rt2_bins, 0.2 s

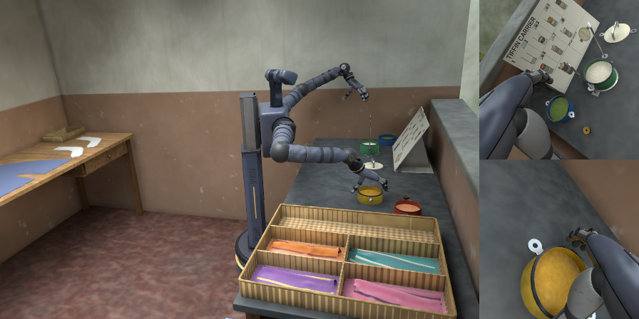R 424 -500 818, 0 0 -100, 100 8 0, 96, tips 15 -31 112, 21 124 112, 4 124 114, -13 125 110, -29 121 89. L 584 336 1072, -1 -1 -100, -57 82 0, 96, tips 15 28 114, 21 -121 114, 4 -122 115, -13 -122 111, -29 -118 91. Base. Camera -105 -2141 1630, -4 94 -34, 100 1 -8

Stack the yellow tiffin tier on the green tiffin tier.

0 128 128 120 128 128 128 0 128 128 128 128 128 128 128 128 128 128 128 128 128 128 128 128 128 128 128 128 128 0 128 128 128 128 128 128 128 128 128 128 128 128 128 128 128 128 128 128
